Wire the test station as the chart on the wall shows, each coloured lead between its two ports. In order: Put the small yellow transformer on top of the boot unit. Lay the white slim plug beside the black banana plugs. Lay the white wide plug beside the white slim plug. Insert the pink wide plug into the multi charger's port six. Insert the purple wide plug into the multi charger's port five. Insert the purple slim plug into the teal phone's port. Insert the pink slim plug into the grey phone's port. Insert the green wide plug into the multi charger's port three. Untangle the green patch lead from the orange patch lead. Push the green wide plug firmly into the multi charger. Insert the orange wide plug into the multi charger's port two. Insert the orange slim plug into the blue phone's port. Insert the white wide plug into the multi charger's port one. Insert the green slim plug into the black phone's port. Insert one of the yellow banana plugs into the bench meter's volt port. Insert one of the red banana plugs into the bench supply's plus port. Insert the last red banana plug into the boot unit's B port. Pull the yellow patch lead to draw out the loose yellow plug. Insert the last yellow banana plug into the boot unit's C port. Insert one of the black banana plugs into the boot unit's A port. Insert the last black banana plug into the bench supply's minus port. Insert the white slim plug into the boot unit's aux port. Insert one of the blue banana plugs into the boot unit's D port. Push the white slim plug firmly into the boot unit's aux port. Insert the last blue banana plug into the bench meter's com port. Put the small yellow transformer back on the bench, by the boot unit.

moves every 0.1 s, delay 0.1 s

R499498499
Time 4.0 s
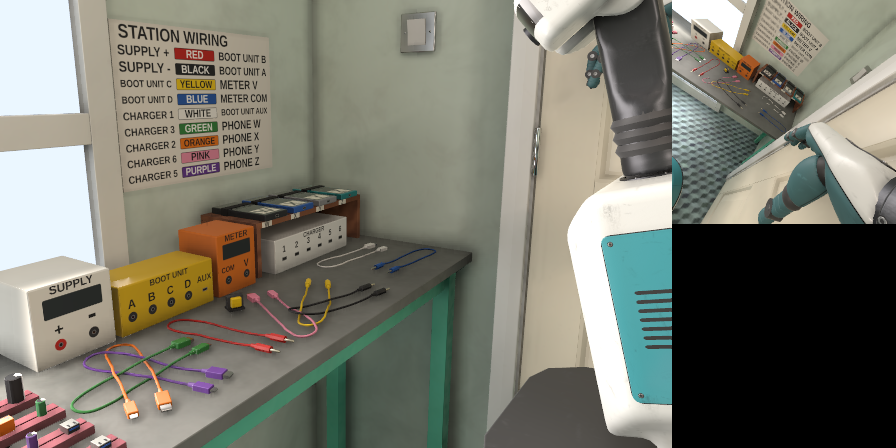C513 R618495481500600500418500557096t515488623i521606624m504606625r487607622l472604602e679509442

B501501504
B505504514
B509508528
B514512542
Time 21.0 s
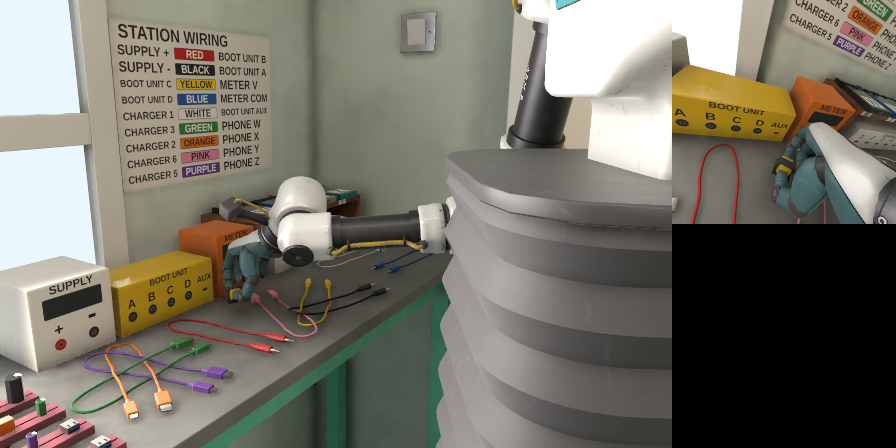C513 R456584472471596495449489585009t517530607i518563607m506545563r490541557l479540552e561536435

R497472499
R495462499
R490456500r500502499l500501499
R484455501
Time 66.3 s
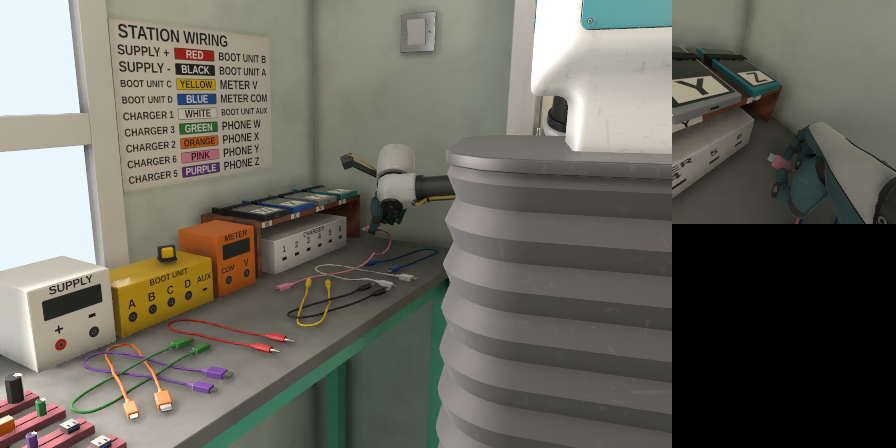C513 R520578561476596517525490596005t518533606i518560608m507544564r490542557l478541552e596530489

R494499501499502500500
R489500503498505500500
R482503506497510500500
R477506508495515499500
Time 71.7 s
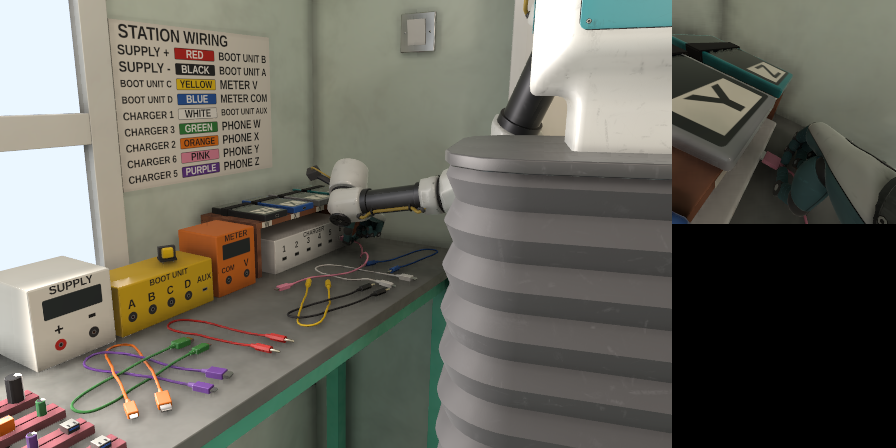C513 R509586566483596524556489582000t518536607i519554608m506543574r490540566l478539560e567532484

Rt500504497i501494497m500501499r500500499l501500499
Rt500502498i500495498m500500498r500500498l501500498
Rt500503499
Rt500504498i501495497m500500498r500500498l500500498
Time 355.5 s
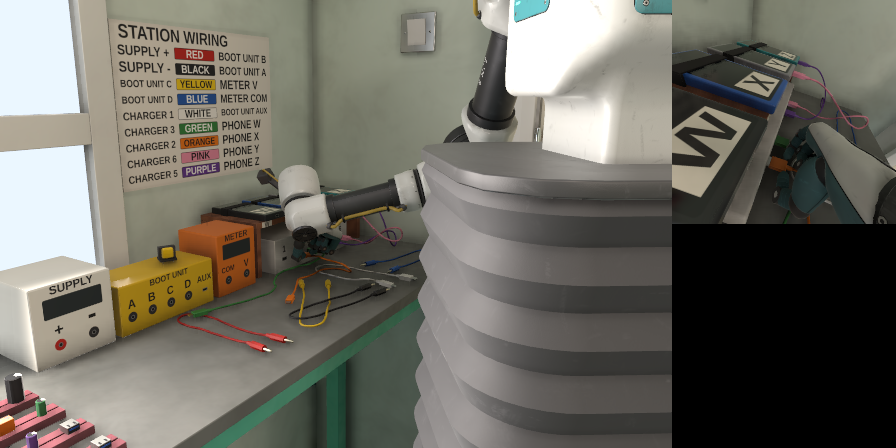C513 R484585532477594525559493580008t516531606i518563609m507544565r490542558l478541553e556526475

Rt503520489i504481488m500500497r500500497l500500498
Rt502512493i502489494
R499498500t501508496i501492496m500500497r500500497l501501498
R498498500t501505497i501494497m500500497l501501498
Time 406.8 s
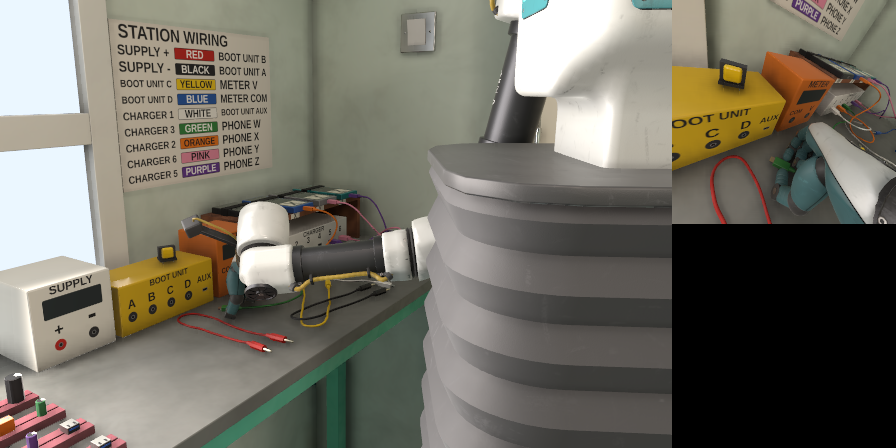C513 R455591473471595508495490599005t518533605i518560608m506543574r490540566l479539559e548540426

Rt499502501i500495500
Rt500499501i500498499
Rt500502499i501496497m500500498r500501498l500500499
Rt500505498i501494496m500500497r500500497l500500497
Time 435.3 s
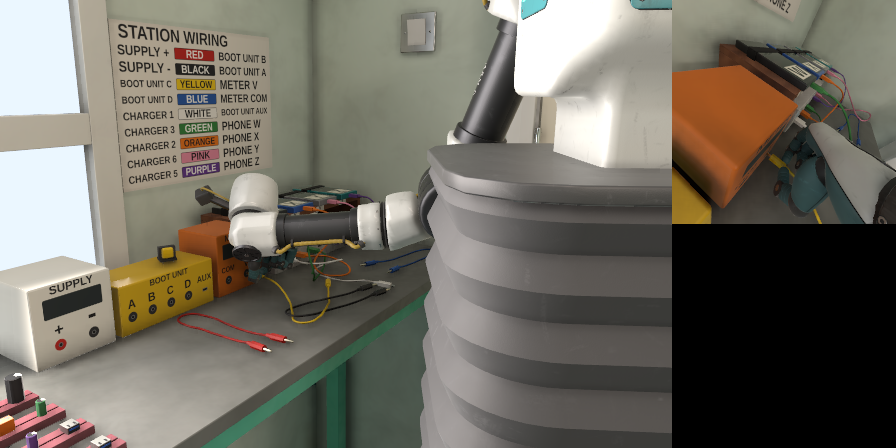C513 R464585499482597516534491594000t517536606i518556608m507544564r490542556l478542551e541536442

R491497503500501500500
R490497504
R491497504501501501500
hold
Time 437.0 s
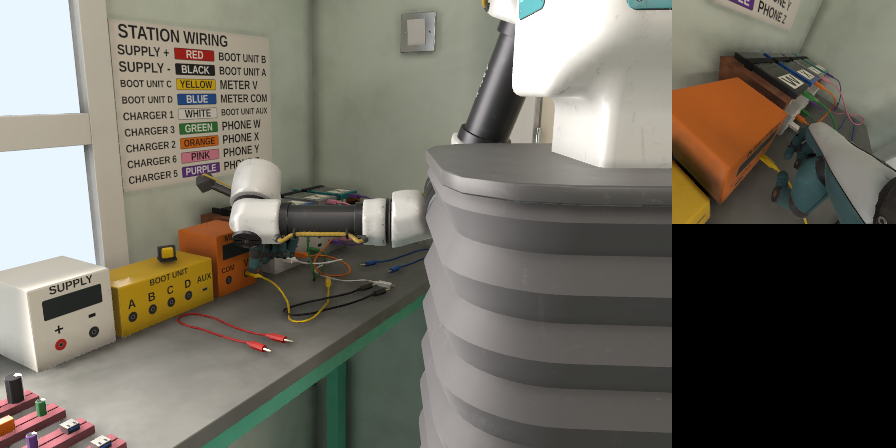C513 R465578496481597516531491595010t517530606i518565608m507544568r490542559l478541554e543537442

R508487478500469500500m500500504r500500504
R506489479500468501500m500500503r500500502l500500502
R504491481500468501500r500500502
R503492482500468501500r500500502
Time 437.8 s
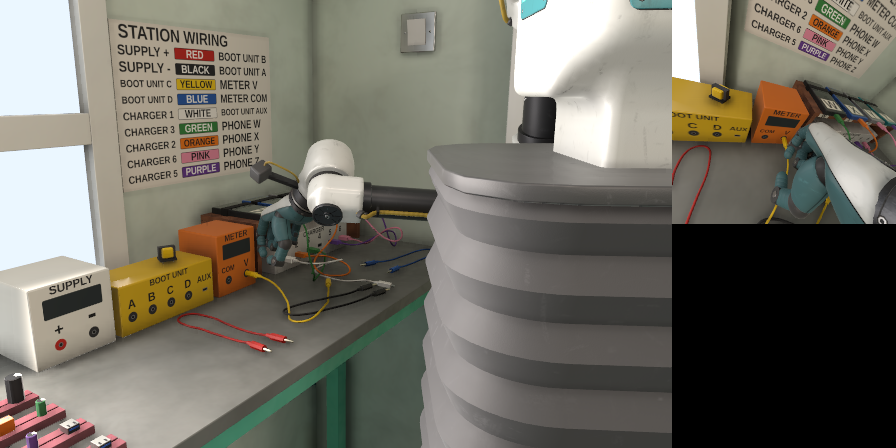C513 R469572481474597496449490586010t517529606i518565608m507543574r490540566l479540559e573536449

R500497483499468501500l500499501
R500497484499468500500
R500497484499468500500
R500497484499467500500
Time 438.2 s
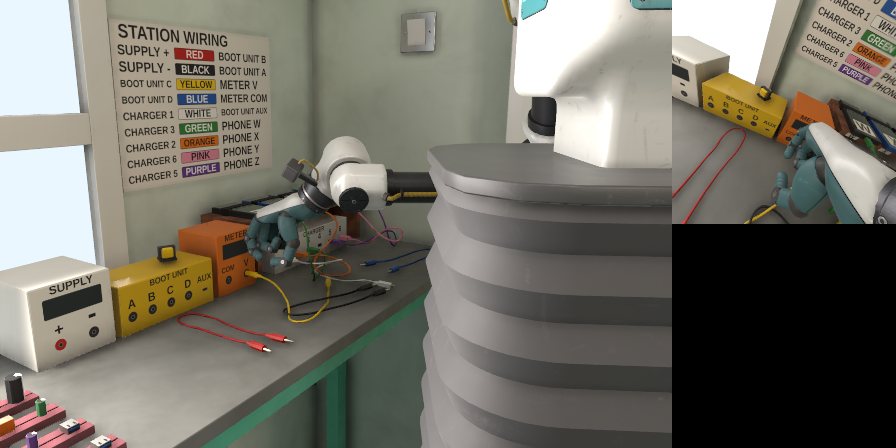C513 R470571475478596485418490557010t517529606i518565608m507543574r490540566l478539560e581529461

R500499484499468500500
R500499484499468501500
R499499484499469501500
R499499485499470500500
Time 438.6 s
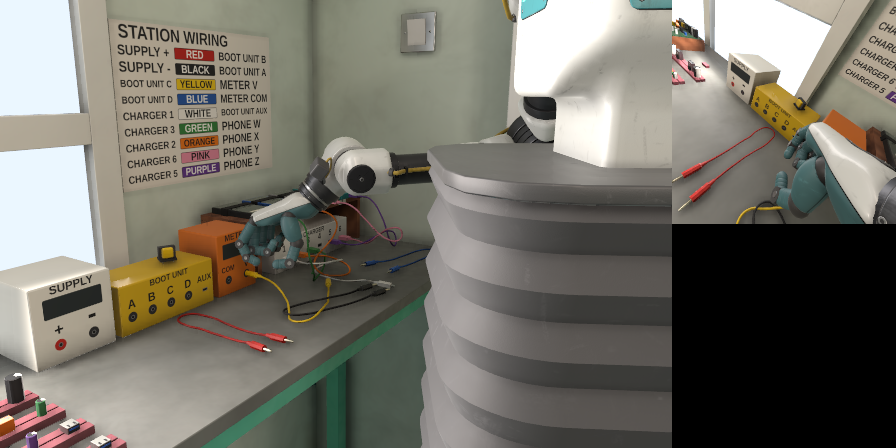C513 R471571468486596477402490517010t517529606i518565608m507543574r490540566l478539560e582520473

R499500486499471499500
R500501486499471499500
R500502484499470500500
R500502483499469500500
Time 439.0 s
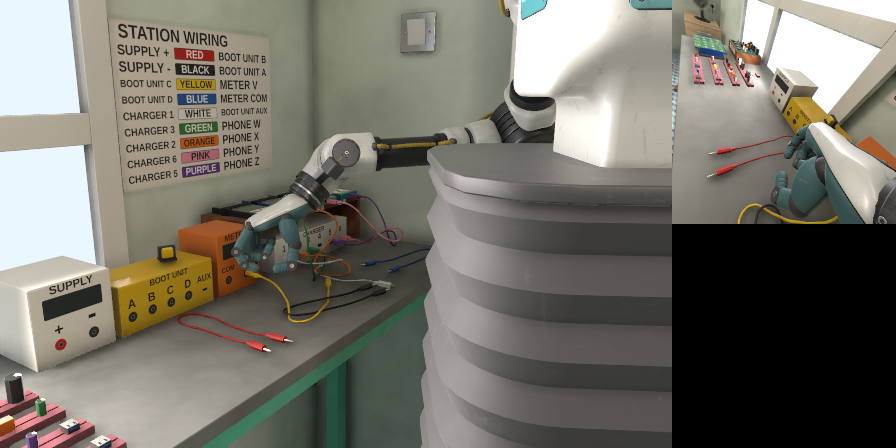C513 R471571462496596472403490478010t517529606i518565608m507543574r490540566l478539560e577516480

R499503482499468500500
R499504481499468499500
R500505479499468499500
R501506477500468499500
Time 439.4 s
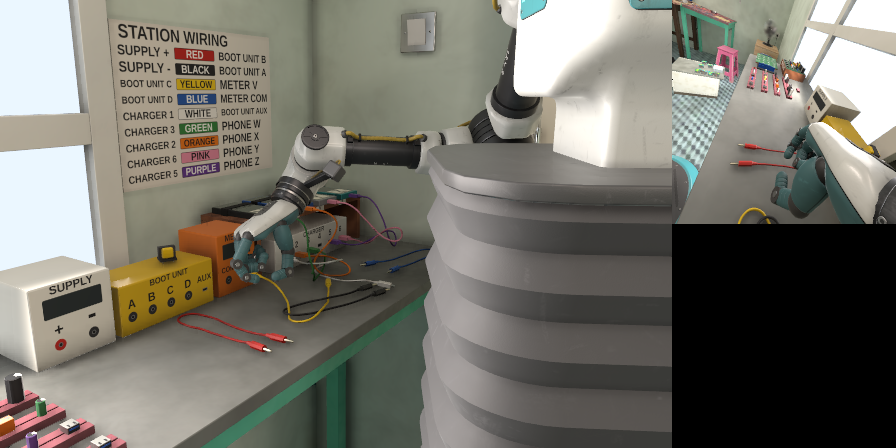C513 R472573455508596472420489440010t517529606i518565608m507543574r490540566l478539560e566520477

R501510475500471500500
R501514475500475500500
R501516481500485499500
R501514488500494499500
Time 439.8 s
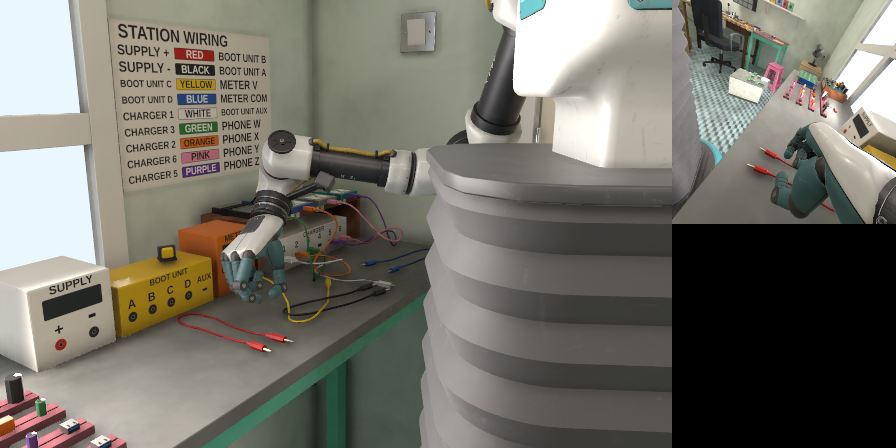C513 R473578446517596477447489416010t517529606i518565608m507543574r490540566l478539560e554528466

R501509495
hold
hold
hold
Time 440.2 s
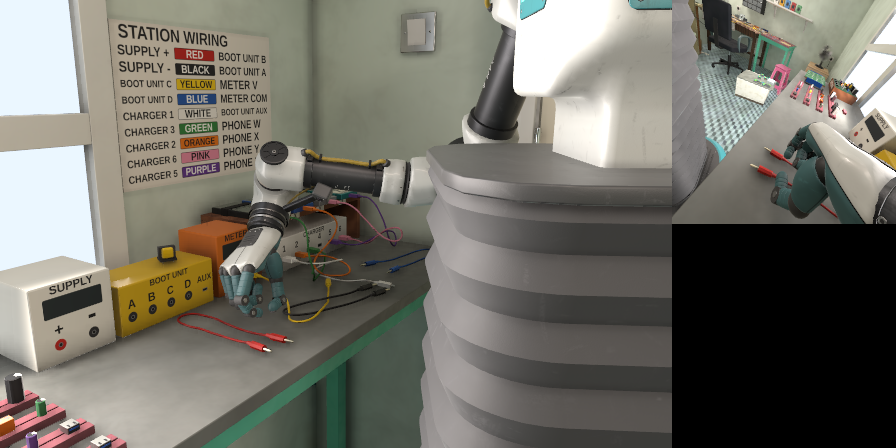C513 R474582445518596477449489415010t517529606i518565608m507543574r490540566l478539560e551531462

hold
R506512495
R512524493500501500500
R512526494500502500500
R506518497
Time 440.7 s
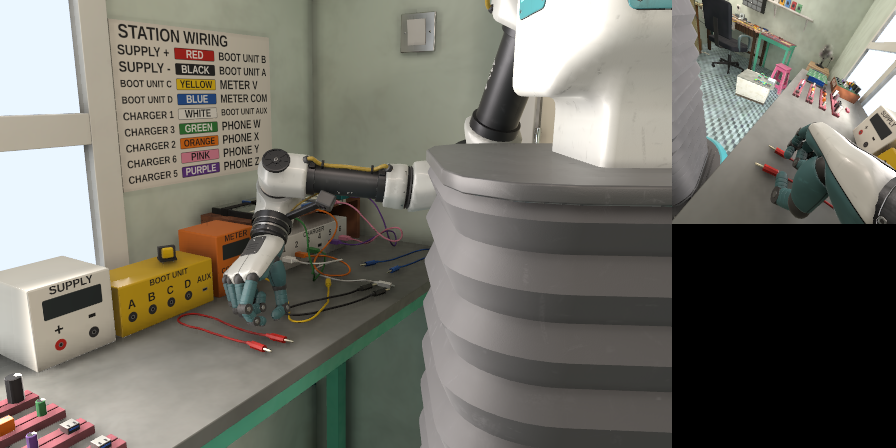C513 R476586443519595477449489415010t517529606i518565608m507543574r490540566l478539560e553532460

R501511499
R499506499
R499504500
R500504499t500504501i500496501
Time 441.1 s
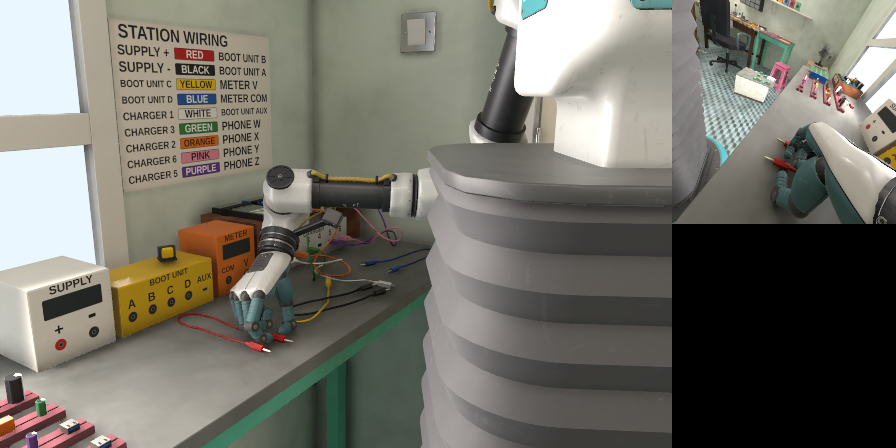C513 R477591443518596476447489416010t518530606i518564607m507543574r490540566l478539560e554533458

hold
Ri500496500
Rt499502501i501495500
Ri501495500
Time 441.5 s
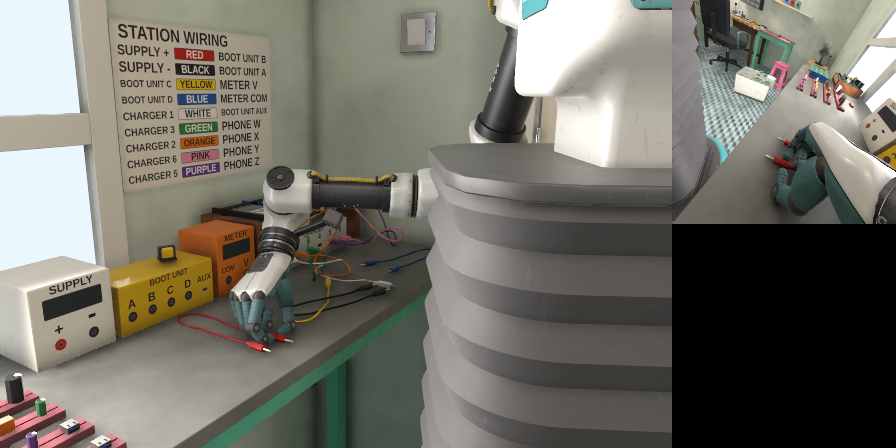C513 R477591443518596477447489416004t519533605i518561608m507543574r490540566l478539560e554533458

Rt499502501i501495500
Rt499498502i500499500
Rt499501501i500497498r500500499l501500499
Rt500504499i501495496m500500497r500500497l501500497
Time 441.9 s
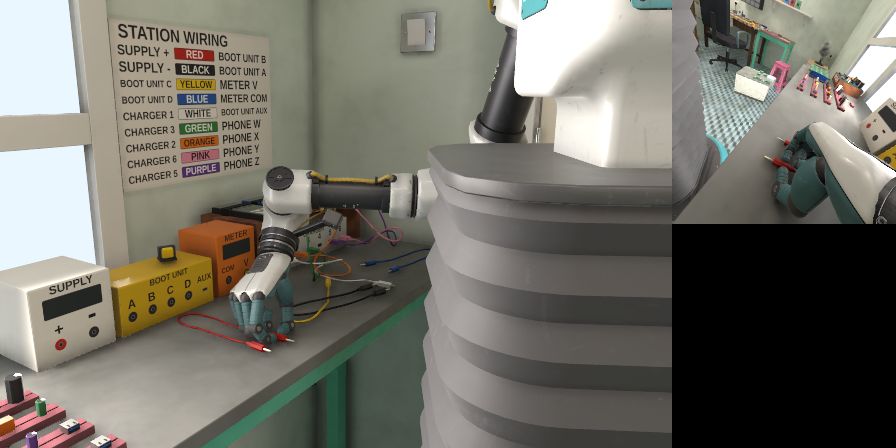C513 R477591443518596477447490416001t519534605i519557608m507543574r490540566l478539560e554533458

Rt499506499i501493496
R500501499m500500497r500500497l501500497
R500498498t499506499i501493497m500500497r500500497l501501497
R500494498m500500497r500500497
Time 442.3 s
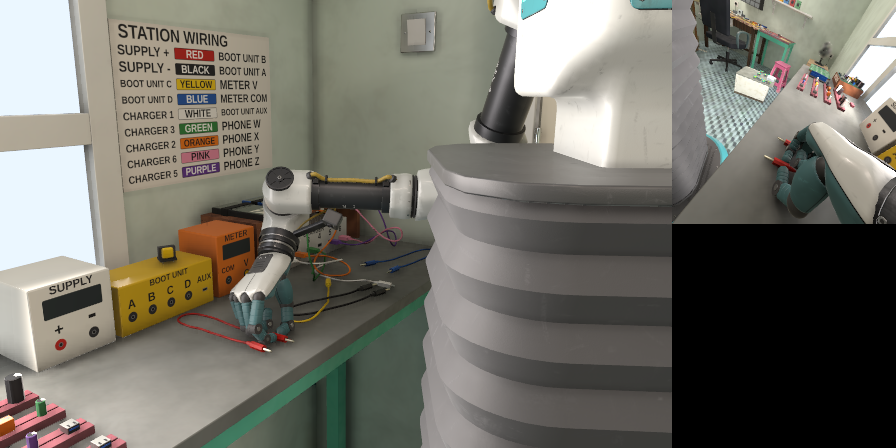C513 R477591443518596477447490416000t519535604i519556607m507543571r490540563l479539557e554533458

R500490499t500507498i501493497m500500497r500500497l500500498
R500486499m500500497r500500497l500500498
R500481499t501504498i501496498m500500497l500500498
R500479499t501503498i501496498m500500497r500501499l500501499
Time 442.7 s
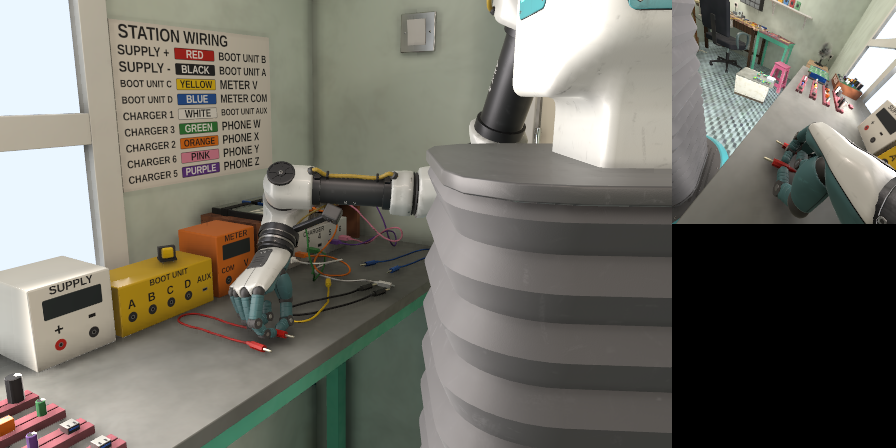C513 R477589443518596477447490416000t518535606i519555608m507543567r491540559l479539554e555532459

R500484499t500503498m500501498
Rm500501500r499502500l500501500
hold
hold
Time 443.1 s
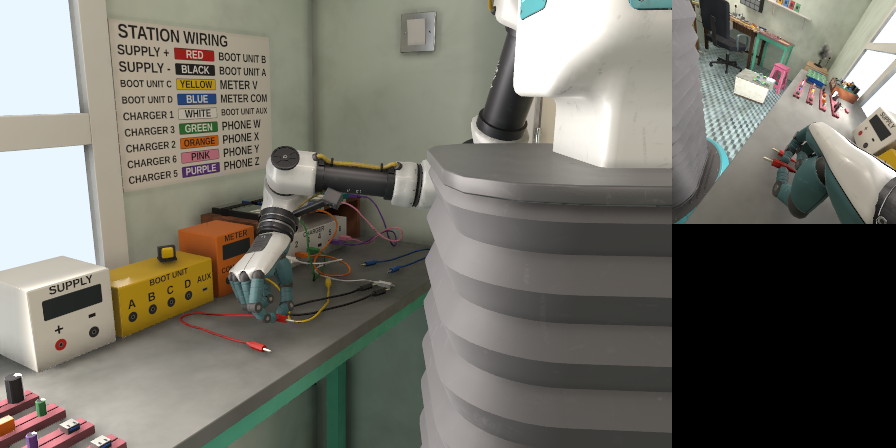C513 R477583443518596477447489416000t518535606i519555608m507544564r490541558l479540553e556531462

R500493500500504500500
R501488501500509500500
R503482503500517500500
R504479504500523500500
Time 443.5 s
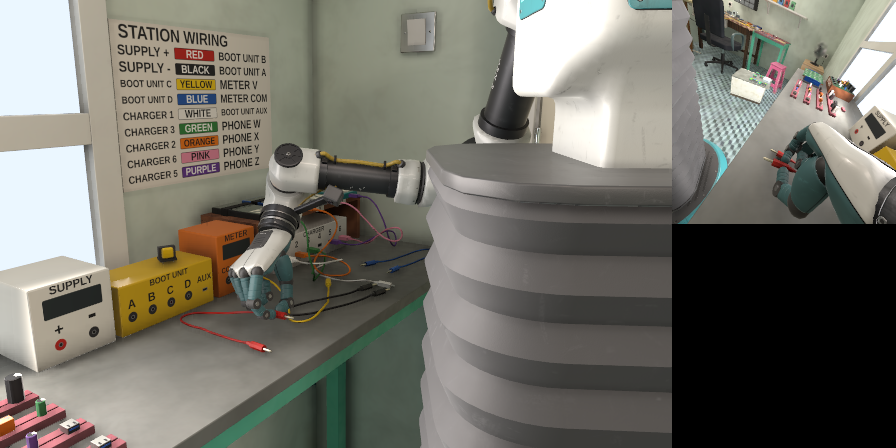C513 R477581443517596476443490419000t518535606i519555608m507544565r490542558l479541553e558530464

R505479504500528500500t501505498m500500499r500501499
R506481504500530500500t501506497l500501499
R506485504500530500500i501495498m500500498r500501498
R505488504500530500500t501507496i501494497
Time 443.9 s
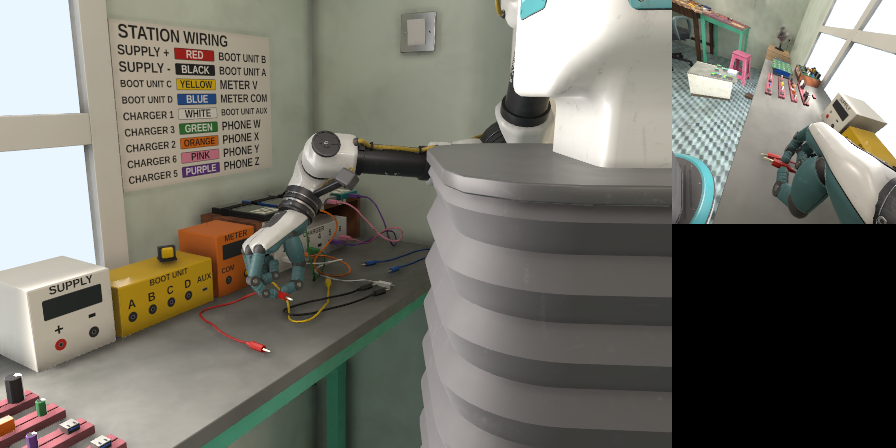C513 R478574445508596472419490443000t518535606i519555608m507544564r490542558l478541552e572523472

R504491504500530500500t501508496i501493496l500500499
R504493504500529500500t501509496i501492496m500501500
R504494503500530500500
R504494503500530501500t501509495
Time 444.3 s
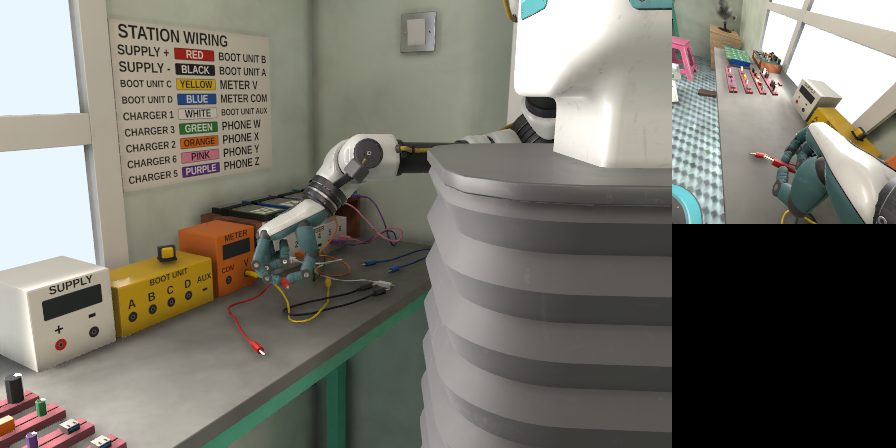C513 R480570447496596471403490479000t518535606i519555608m507545563r490543556l478542551e584520473

R504495504500531501500
R504497504501531500500
R504498504501531499500
R503499504501531499500
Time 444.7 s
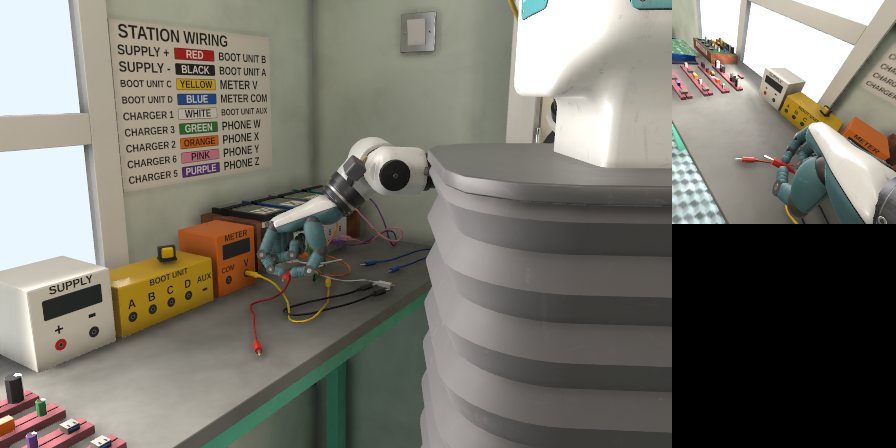C513 R481568449484595474402489519000t518536606i519555608m507545563r490543556l478542551e593526458

R502500504500528499500
R502501503500525499500
R502501502500518499500
R501500500501512499500
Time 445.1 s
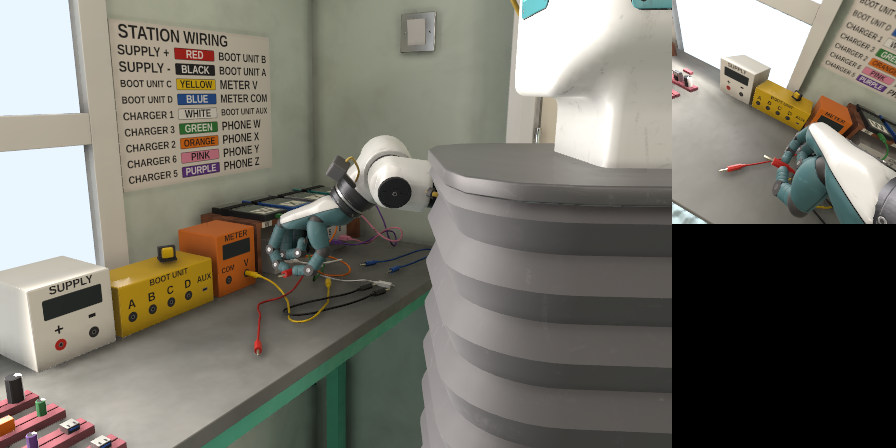C513 R482568452476595482416489553000t518536606i519555608m507545563r490543556l478542551e594533438

R500499500501506499500i501493497
Rt501506497i501496499m500500499
R499500499t500504498m499500500
R499500499500500500500l501500501
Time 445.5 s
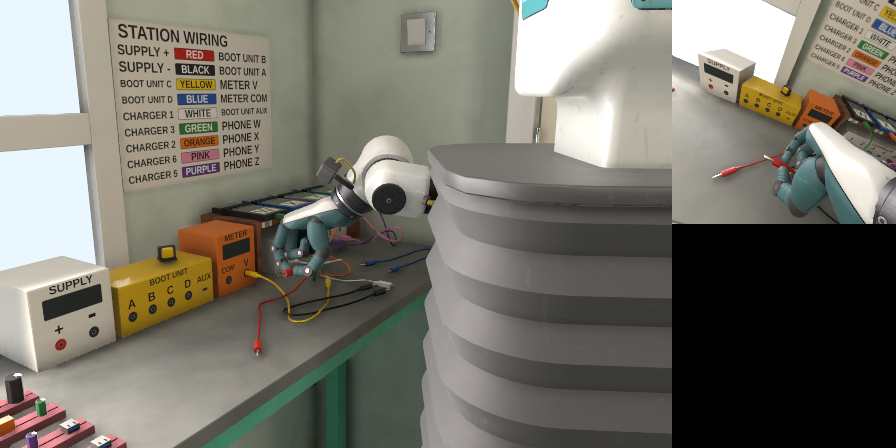C513 R483568452475596485423489562000t518536606i519555609m507545563r490543556l478542551e593535431

Rm500499501r500500501
hold
B500501502
B503505511
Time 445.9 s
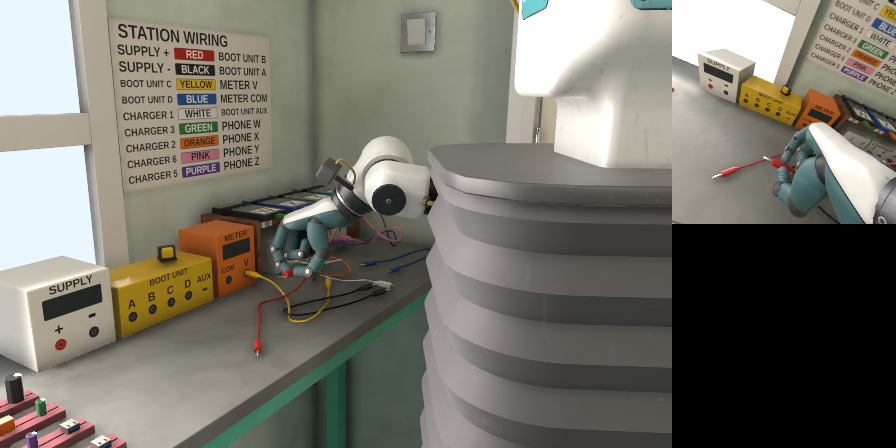C513 R483568452475596485423489563000t518535606i519556609m506545563r490543557l479542552e593535431

B507512526
B512520542
B515527555
B518532564
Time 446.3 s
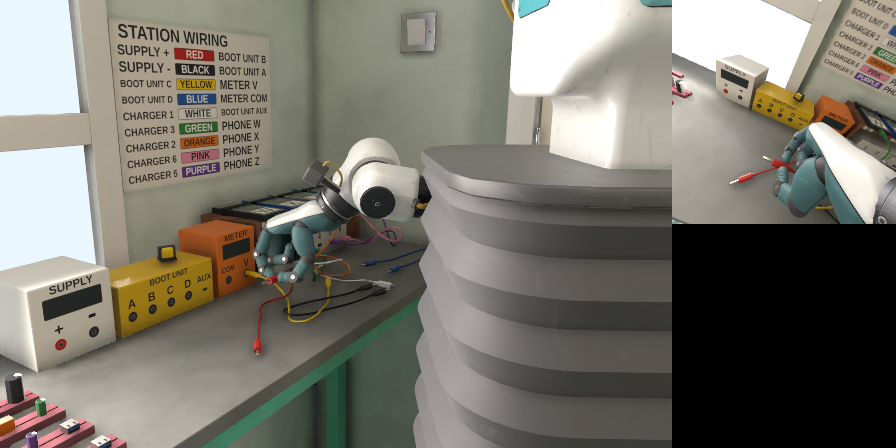C513 R475568443476595483418489557000t518535606i519556609m507544564r490543557l479542552e585535428

B518534569
B518533567
B516531562
B513525551
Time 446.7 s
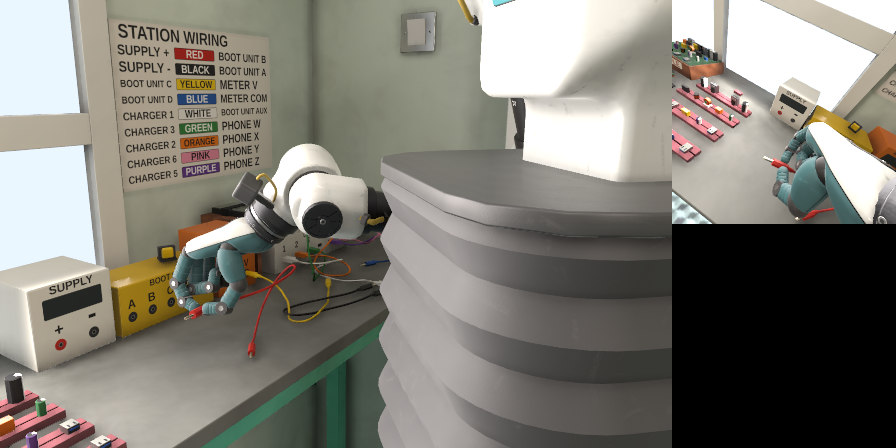C513 R455568410480596479409490540000t518535606i519556609m507544564r490543557l479542552e567535419

B509517535
B505509518
hold
hold
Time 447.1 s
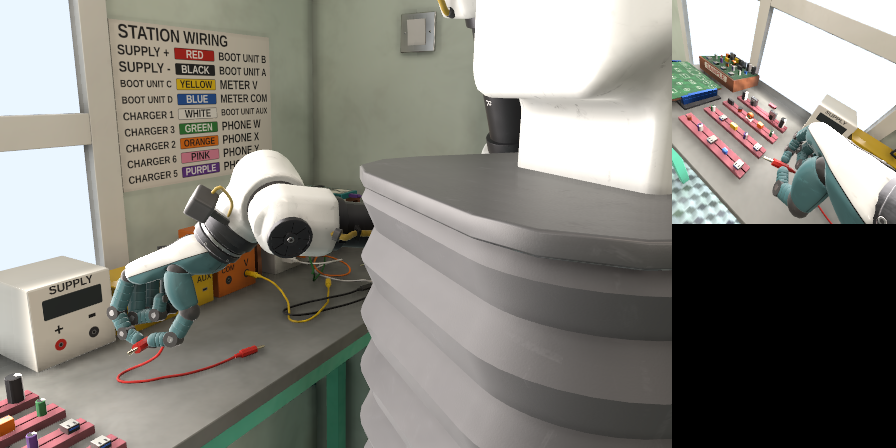C513 R447568391482596477405490530000t518535606i519556609m507544564r490543557l479542552e558535413

hold
hold
hold
hold
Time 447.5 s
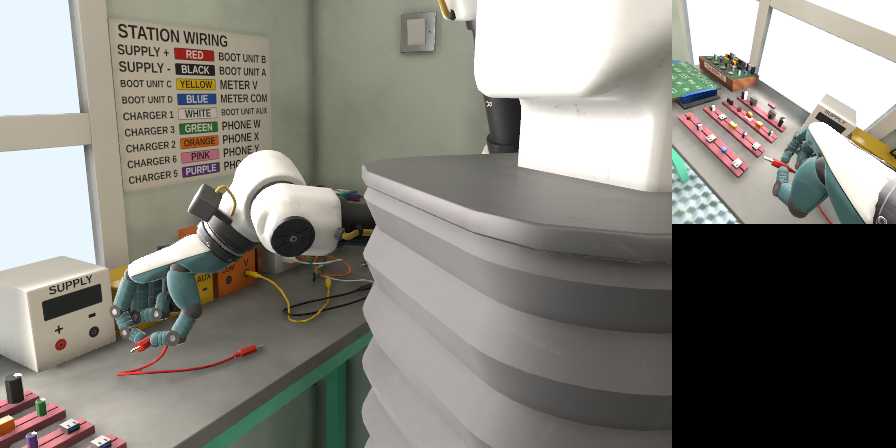C513 R448568392482596477405490530000t518535606i519556609m507544564r490543557l479542552e558535412

hold
hold
R497499502500504500500
R494500505500509500500
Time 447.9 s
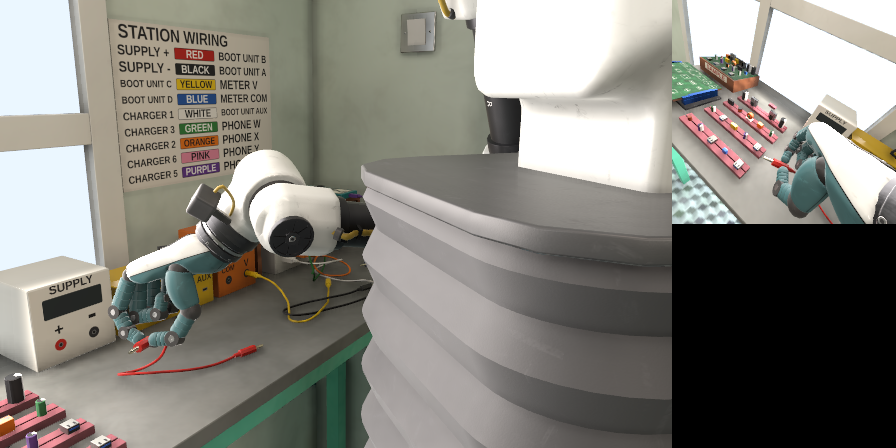C513 R448568391482596477405489530000t518535606i519556609m507544564r490543557l479542552e558535412

R489500509500517500500
R486501513500523500500
R483502515500528500500t501505497i500495497m500500501
R482504516501530500500t502506497m500501500
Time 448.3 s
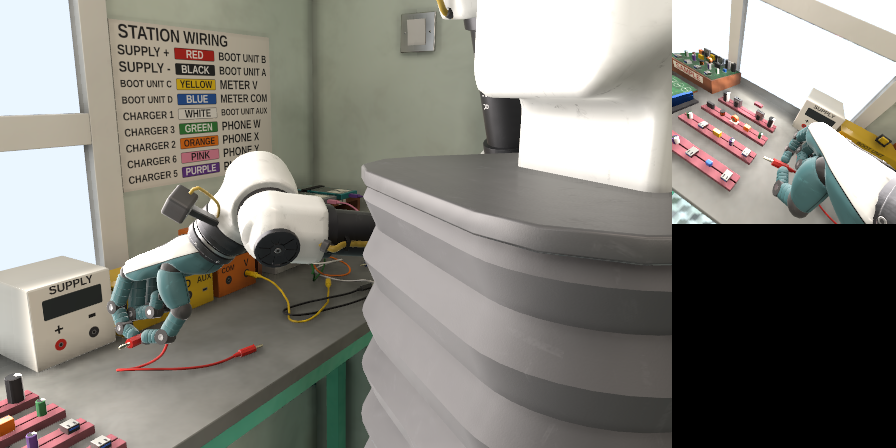C513 R444569395478595480413490548000t518535606i519556609m507544564r490543557l479542552e555537408

R481505516501531500500t502507496i501494496r500500499
R481507517501531500500t501508496i501493496l500500499
R482509516500531500500t501509495m500500499
R482511515500530499500t501510495i502492496r500501499
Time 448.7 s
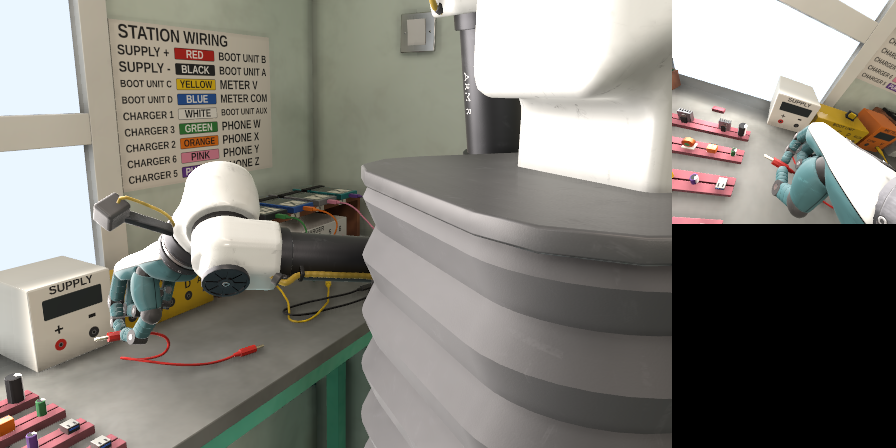C513 R437571402472595491439490578000t519535606i519555608m507545564r490543557l478542552e544540400

R482514515500530499500
R481516516501530500500
R482517516501528500500
R483515515501524500500
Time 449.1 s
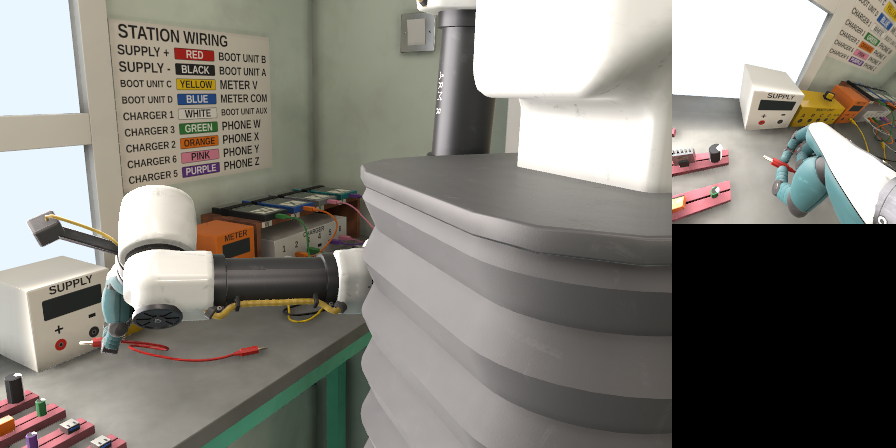C513 R430577409471596502475490596000t519536606i520555609m507545563r490543556l478542551e530542395

R487512512500518499500t501508495i500492496
R491509509500512500500t501509495
R495504505500506500500t501507496i500494497
Rt500504497i500496498
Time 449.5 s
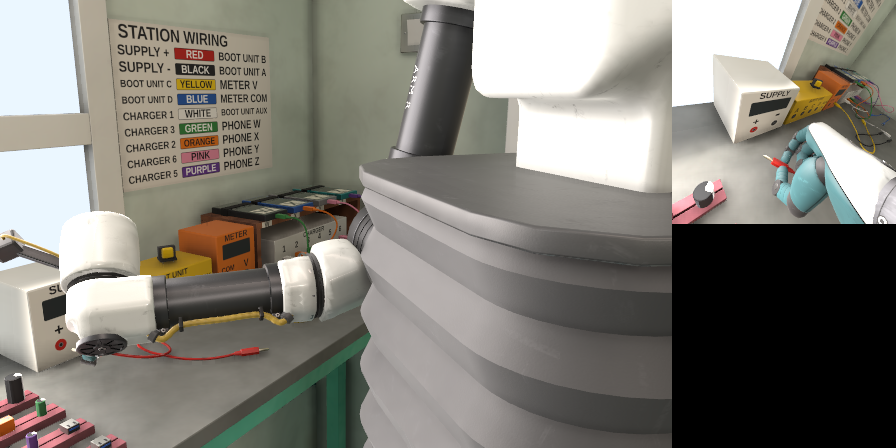C513 R424582414473596510500490599000t519536606i519555609m507545563r490543556l478542551e517540394

R500498499m500500501
Rr500499501l500500501
hold
hold
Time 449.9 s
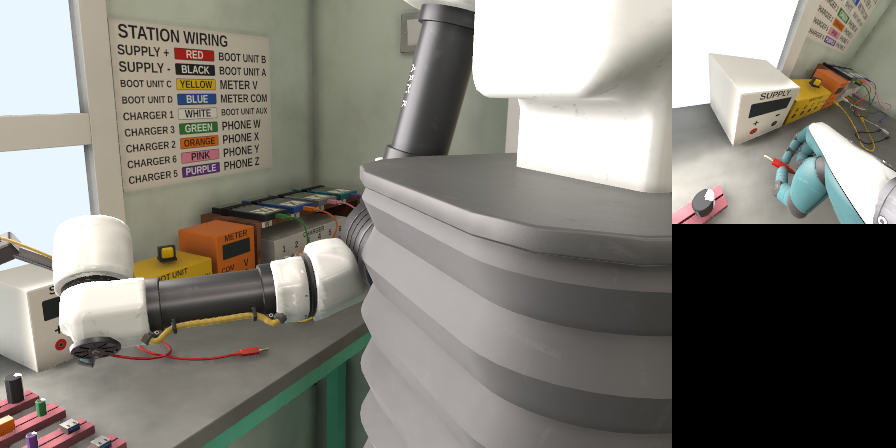C513 R423583415473596511502490599000t519535606i519555609m507545563r490543556l478542551e516540394

hold
R502499502 B500501501
R504498505500501500500 B501502504
R505498509 B502503507
R506498513500502500500 B503505509
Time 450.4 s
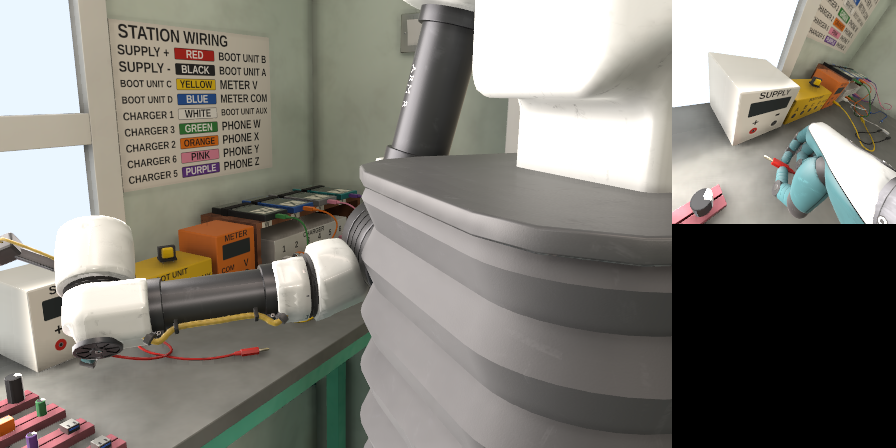C513 R424583415473596510502490599000t519535606i519555609m507545564r490542557l478542552e516540394

R508499517500503500500 B504506511
R511499521501504500500 B505507514
R512499524500504500500 B505508516
R513498527500504500500 B505510518
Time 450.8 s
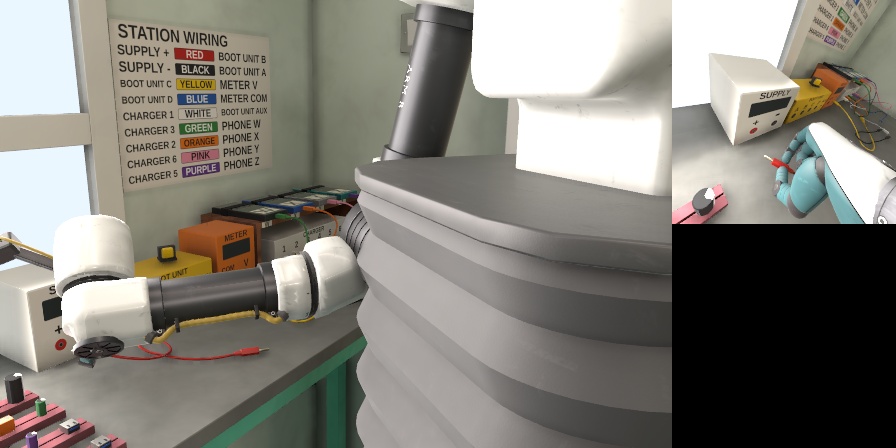C513 R424583414473596510502490599000t519535606i519555609m507545564r490542557l478542552e516540396

R515498530500504500500 B506511520
R517498532501505499500 B506511521
R517499533501505499500 B507511522
R517499535500505500500 B507512523
